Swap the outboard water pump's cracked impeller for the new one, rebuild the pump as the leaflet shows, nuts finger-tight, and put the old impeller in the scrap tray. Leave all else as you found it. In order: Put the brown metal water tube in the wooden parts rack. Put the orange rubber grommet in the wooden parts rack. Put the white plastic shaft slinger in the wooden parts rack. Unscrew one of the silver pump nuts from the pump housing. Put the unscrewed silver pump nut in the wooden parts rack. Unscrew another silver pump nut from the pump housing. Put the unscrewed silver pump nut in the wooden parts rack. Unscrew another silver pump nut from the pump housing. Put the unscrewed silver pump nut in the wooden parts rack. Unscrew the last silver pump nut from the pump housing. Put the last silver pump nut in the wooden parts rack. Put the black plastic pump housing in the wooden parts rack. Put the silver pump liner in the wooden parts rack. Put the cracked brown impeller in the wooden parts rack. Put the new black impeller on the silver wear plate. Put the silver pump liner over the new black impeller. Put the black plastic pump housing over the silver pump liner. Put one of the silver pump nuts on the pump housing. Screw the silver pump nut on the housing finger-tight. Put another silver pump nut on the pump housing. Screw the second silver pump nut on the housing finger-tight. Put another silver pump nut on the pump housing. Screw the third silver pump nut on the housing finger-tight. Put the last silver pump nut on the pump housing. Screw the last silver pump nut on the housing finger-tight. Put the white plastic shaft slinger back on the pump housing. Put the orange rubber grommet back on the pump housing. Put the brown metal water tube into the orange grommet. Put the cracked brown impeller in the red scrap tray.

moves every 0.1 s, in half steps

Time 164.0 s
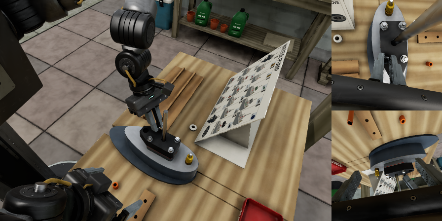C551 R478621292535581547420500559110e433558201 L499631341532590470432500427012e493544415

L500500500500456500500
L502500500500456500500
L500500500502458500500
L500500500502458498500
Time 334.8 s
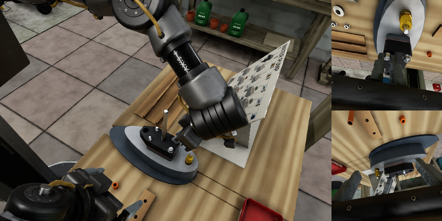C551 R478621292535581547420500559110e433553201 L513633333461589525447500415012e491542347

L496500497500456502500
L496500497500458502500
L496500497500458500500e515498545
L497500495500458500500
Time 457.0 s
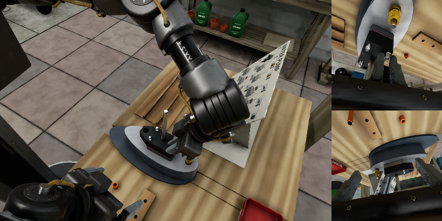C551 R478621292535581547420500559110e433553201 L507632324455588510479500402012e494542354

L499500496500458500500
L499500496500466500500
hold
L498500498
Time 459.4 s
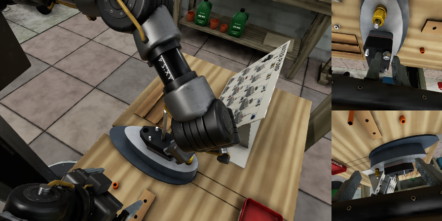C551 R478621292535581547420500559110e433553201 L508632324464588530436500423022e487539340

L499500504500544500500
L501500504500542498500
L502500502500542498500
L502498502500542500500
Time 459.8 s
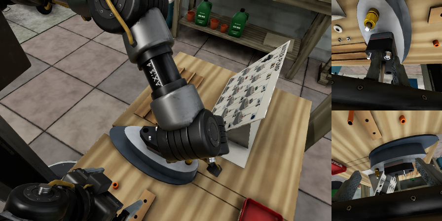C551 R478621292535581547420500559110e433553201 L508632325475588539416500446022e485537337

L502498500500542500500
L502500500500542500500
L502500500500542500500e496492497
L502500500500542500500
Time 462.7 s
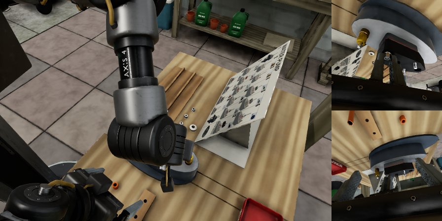C551 R478621292535581547420500559110e433554201 L509632325510588546402500522012e484531337

L496500501500458500500
L496498501500458500500
L496498501500458500500
L496498501500458500500
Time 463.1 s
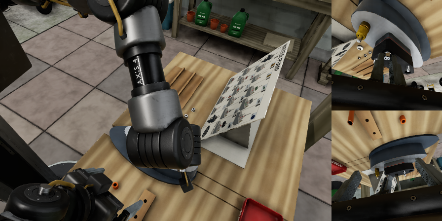C551 R478621292535581547420500559110e433554201 L508632325496588547400499492012e485536337

L496500501500458498500e499516494
L496500501500458498500
L496500501500458500500
L496500499500456500500e498512498
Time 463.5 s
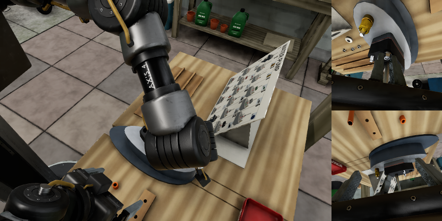C551 R478621292535581547420500559110e433554201 L508632325483589543407500463012e485539337

L496500499502458500500
L496500499500458500500e503506505
L498500500500458500500
L498500500500458500500
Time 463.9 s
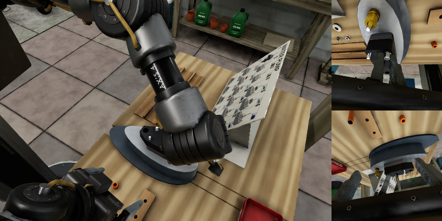C551 R478620292535581548420500559110e433553201 L508632325470588536422500437012e486541337

L498500500500458500500e511502520
L496500499500458500500
L496500499500458500500
L496500499500458500500e519500537
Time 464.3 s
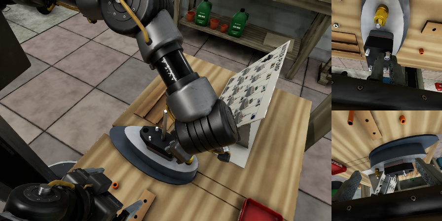C551 R478621292535581547420500559110e433553201 L508632324461588526444500417012e489542342

L496500499500458500500
L496500497500458500500
L496500497500458500500
L496500497500458500500e520498554
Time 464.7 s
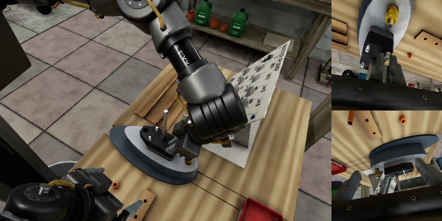C551 R478621292535581547420500559110e433553201 L508632324456589514471500404012e493542351

L496500497500458502500
L496500497500458502500
L497500495500466502500
hold
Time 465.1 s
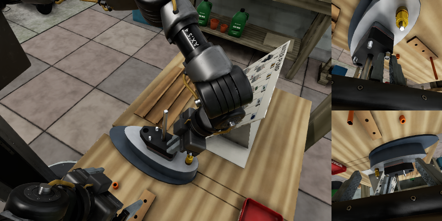C551 R478621292535581547420500559110e433553201 L508632324453588501499500400012e497543362

L496500497500496500500
hold
hold
L496500497500500500515
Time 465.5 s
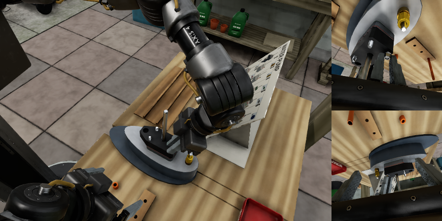C551 R478621292535581547420500559110e433553201 L508632324453588500501500400012e497543363

L496500497500500500510
hold
hold
L500500500498504500500
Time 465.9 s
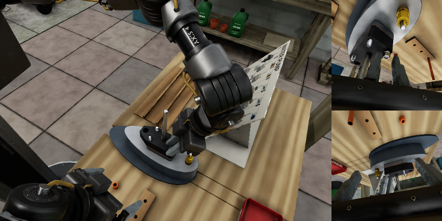C551 R478621292535581547420500559110e433553201 L507632323453588500501501400022e497543363

L500500502498518500500
L499498504500532500500
L500496502500540500500
L500498500500542500500
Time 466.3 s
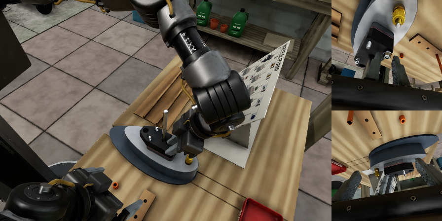C551 R478621292535581547420500559110e433553201 L507632324454588508483500401022e495542356

L500500502500544500500
L501500504502542500500
L501500504502542500500
L500500502500542500500
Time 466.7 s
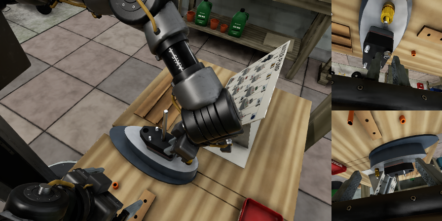C551 R478621292535581547420500559110e433553201 L507632324458588522454500411022e490540345

L500498500500542500500
L502500500500542498500
L502500502500542498500
L502500502500542500500
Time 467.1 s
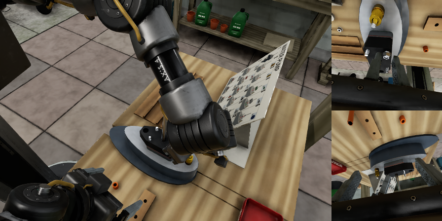C551 R478621292535581547420500559110e433553201 L507632324466588533430500428022e487538339

L502498502500542500500
L502500500500544500500
L502500502500542500500
L502500500500542500500
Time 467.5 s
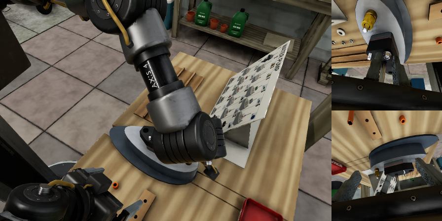C551 R478621292535581547420500559110e433553201 L508632325477588541412500452022e484537336

L502500502500542500500
L500500502500542500500e496490497
L502500502500542500500
L502500500500542500500e501490506
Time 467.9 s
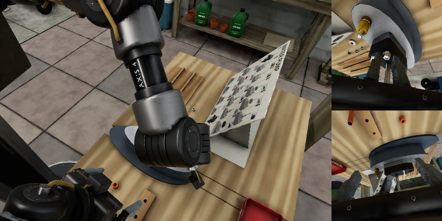C551 R478621292535581547420500559110e433554201 L508632325490588546402500480022e483534335

L502498500500542500500e505490509
L500500500500542500500
L502500500500542500500
L500500500500542500500
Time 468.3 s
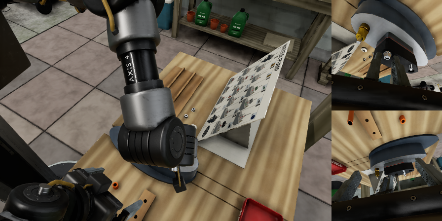C551 R478621292535581547420500559110e433553201 L509632325504588547401500510022e484531336

L502498500500542500500e506490515
L500500500500542500500
L502500500500542500500
L502498500500540500500
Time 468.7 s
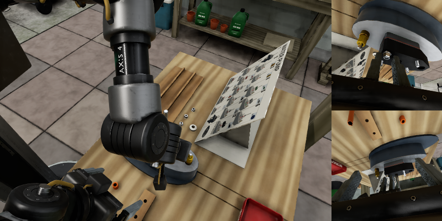C551 R478621292535581547420500559110e433554201 L509632325518588543408500539022e484528338

L500500500500526500500
hold
hold
hold
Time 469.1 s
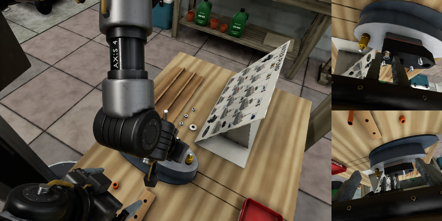C551 R478621292535581547420500559110e433554201 L509632325523588541413500549022e484527339

L500500500500500500478
hold
hold
hold
hold
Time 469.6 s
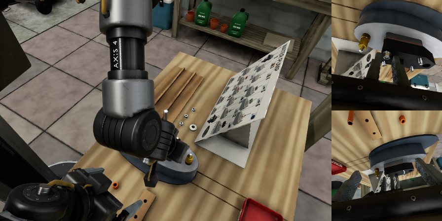C551 R478621292535581547420500559110e433554201 L509632325523588541413500549017e484527339

hold
hold
hold
L498500502500490500500
L498500502500474500500
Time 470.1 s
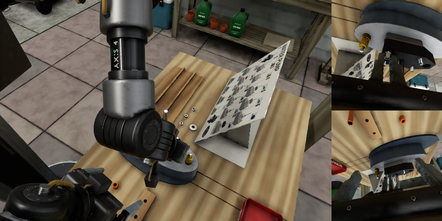C551 R478621292535581547420500559110e433554201 L509632325522588541412500548012e484527338

L498500502500462500500
L498500502500458500500
L498500502500458500500
L498500502500458500500
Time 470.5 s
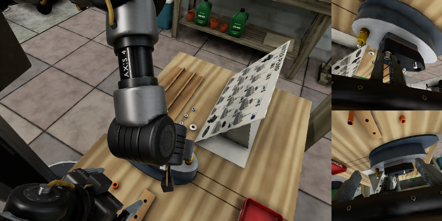C551 R478621292535581547420500559110e433553201 L509632325510588546402500521012e484531337

L498500502500458500500
L498500500500458500500
L498500500500458498500
L498500500500460498500
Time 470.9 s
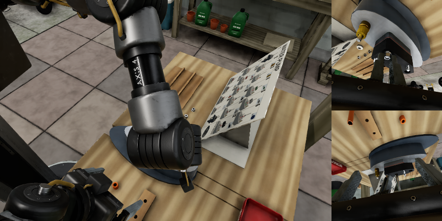C551 R478621292535581547420500559110e433553201 L508632325496588547400500491012e485536337

L498500500500458500500e500512498
L498500500500458500500
L498500500500458498500
L498500500500458498500e502508502
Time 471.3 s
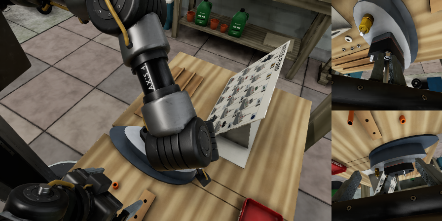C551 R478621292535581547420500559110e433553201 L508632325482588544407500462012e485539336

L498500500500458500500
L498500500500460500500e505504507
L498500498500460500500
L498500498500460500500
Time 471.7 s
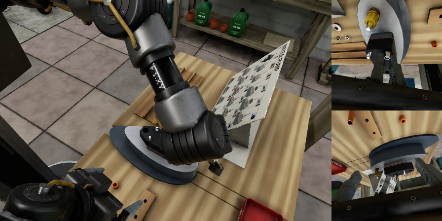C551 R478621292535581547420500559110e433553201 L508632325470588537422500437012e486541337

L498500498500458500500e513502520
L496500497500458500500
L498502498500458500500
L498502498500458500500e519498535
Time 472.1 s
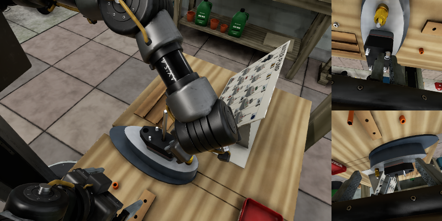C551 R478621292535581547420500559110e433554201 L508632324461588526444500417012e489542342

L498502498500458500500
L498502498500458500500
L498502498500458500500
L500502498500458500500
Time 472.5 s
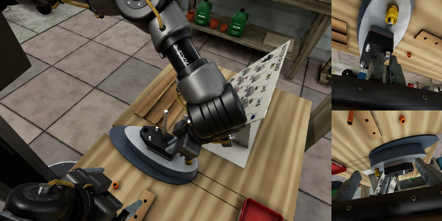C551 R478621292535581547420500559110e433554201 L507632324455588514471500404012e493542351

L500502498500458500500e521500558
L498502498500458500500
L498502498500468500500
L500502498500484500500
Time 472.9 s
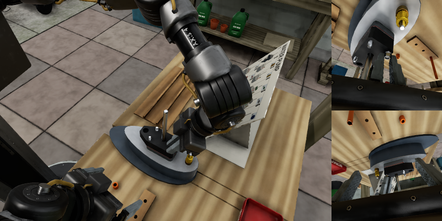C551 R478621292535581547420500559110e433554201 L507632324453588501499500400012e497542362

hold
hold
hold
L500502500500500500514
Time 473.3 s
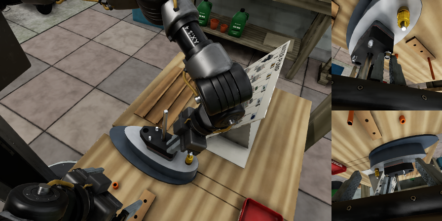C551 R478621292535581547420500559110e433554201 L507632324453588500501500400012e497543363

L500502500500500500510
hold
hold
L500500500500504500500
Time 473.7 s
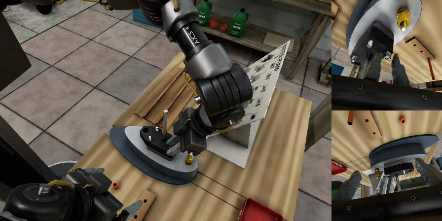C551 R478621292535581547420500559110e433554201 L507632324453588500501500400022e497543363

L498498502500518500500
L498498502500532500500
L498498500500540500500
L500498498500542500500
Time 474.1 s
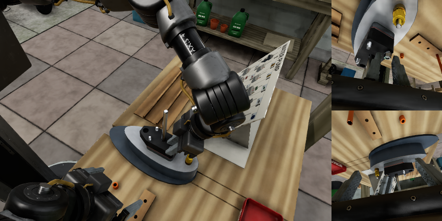C551 R478621292535581547420500559110e433553201 L507632324453588508483500401022e495541355

L500500500500542498500
L500500502500542498500
L499500504500542500500
L501500504500542500500
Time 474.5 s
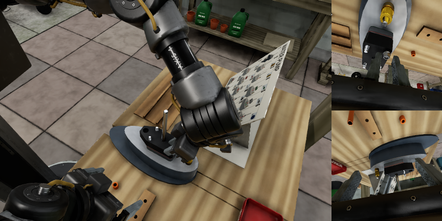C551 R478621292535581547420500559110e433553201 L507632324458588521454500411022e490539346

L502500502500542500500
L500500500500544500500
L500500500500542500500
L502500502500542500500
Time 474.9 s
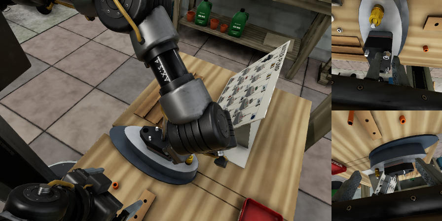C551 R478621292535581547420500559110e433553201 L507632324466588533430500429022e487538339

L504500503500542498500
L502500502500542500500
L502500502500542500500
L502500500500542500500
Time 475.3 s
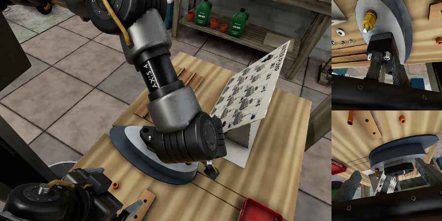C551 R478621292535581547420500559110e433554201 L508632325477588541412500452022e484537336

L502500500500542500500
L500500502500542500500e496490497
L502498502500542498500e501494504
L502500500500542500500
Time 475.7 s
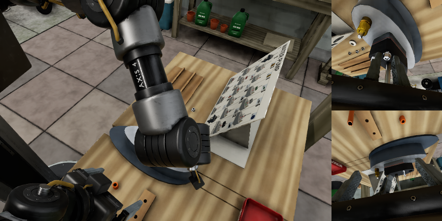C551 R478621292535581547420500559110e433554201 L508632325491588546402500481022e484534335

L502500500500540500500
L500500502500542500500e503486507
L500498502500542500500
L502498502500542500500
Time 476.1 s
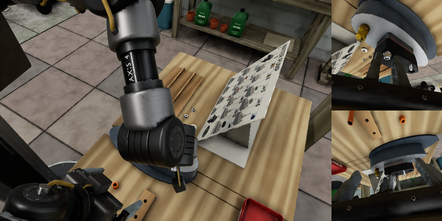C551 R478621292535581548420500559110e433553201 L509632325505588547401500510022e484531336

L502498500500542500500e506490513
L502498498500542500500
L502500500500542500500
L500500500500538500500
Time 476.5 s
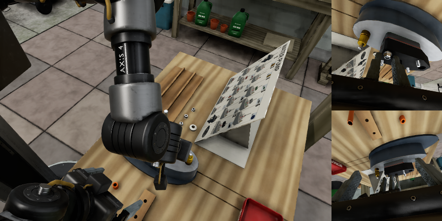C551 R478621292535581547420500559110e433553201 L509632325518588543408500539022e484528338

L500498498500526500500
L500498500
hold
hold
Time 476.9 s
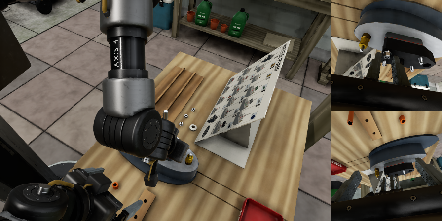C551 R478621292535581547420500559110e433553201 L509632325523588541413500550022e484527339

hold
L500500500500500500478
hold
hold
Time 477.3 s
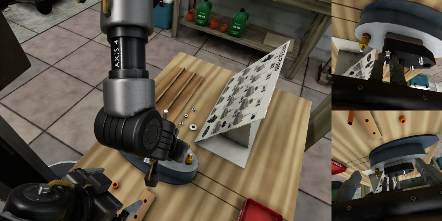C551 R478621292535581547420500559110e433553201 L509632325523588541413500550013e484527339

hold
L498500500500490500500
L498500500500474500500
L498498500500462500500
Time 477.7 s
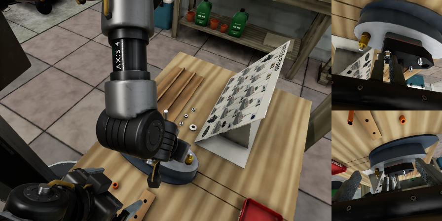C551 R478621292535581547420500559110e433553201 L509632325520588543409500542012e484528338

L498498500500458500500
L498498500500458500500
L498498500500458498500
L498498500500460498500
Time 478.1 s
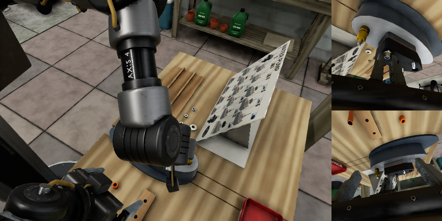C551 R478621292535581547420500559110e433553201 L509632325506588547401499514012e485532337

L498498500500460498500
L498498498500458500500
L498498498500456500500
L498498498500458498500e499510496
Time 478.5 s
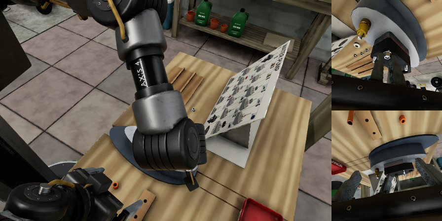C551 R478621292535581547420500559110e433553201 L508631325492588547401499484012e485537336

L498500498500460498500
L496500497500458500500
L496500497498458500500e502506502
L496500497498458500500
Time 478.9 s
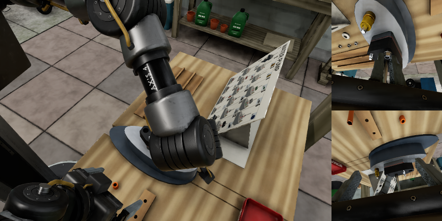C551 R478621292535581547420500559110e433553201 L508631325479588542410500455012e485539336

L496500497500460500500e507500509
L496500497500458500500
L498500498500458500500e510504516
L498500498500458500500
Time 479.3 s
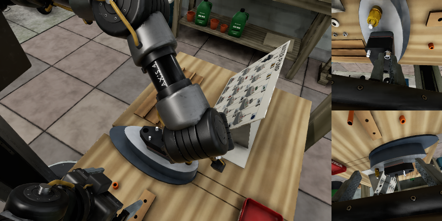C551 R478621292535581547420500559110e433554201 L508631325468588534427501431012e486540338

L498500498500458500500
L498498498498458500500e517502533
L498498498498458500500e518494539
L499498496500458500500
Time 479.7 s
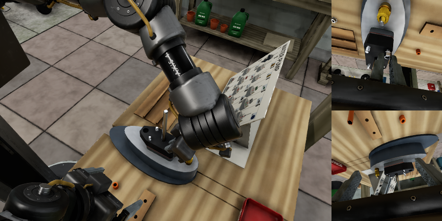C551 R478621292535581548420500559110e433553201 L507631324460588523451500413012e490540344

L498500498500458502500
L499498496500458502500e520498554
L499498496500458500500
L497498495500458500500
